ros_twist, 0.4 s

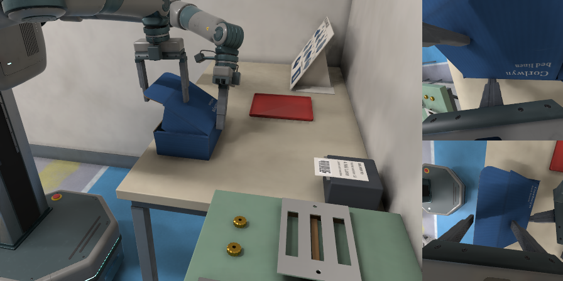R 594 -20 923, 6 0 -100, 100 -1 6, 109. L 756 -20 845, -1 -42 -91, 0 91 -42, 0. Base. Camera 923 -908 1313, -19 85 -50, 98 21 -1

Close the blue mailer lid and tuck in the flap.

right_twist: {linear: {x: -0.007, y: 0.000, z: -0.001}, angular: {x: -0.01, y: 0.38, z: 0.00}}
right_gripper: {position: 0.109}
left_twist: {linear: {x: 0.000, y: 0.000, z: 0.000}, angular: {x: 0.00, y: 0.00, z: 0.00}}
left_gripper: {position: 0.002}
cmd_vel: {linear: {x: 0.000, y: 0.000}, angular: {z: 0.000}}
